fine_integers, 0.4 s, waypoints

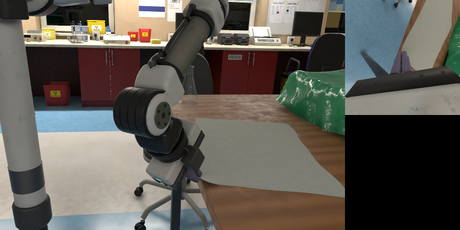R 361 -321 19, 68 1 -74, 74 0 68, 2. Camera -77 -594 305, 76 57 -30, 61 -79 3
36137,-32147,1860,17849,17980,7113,152

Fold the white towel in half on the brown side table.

40655,-32726,5547,20444,19886,3866,113
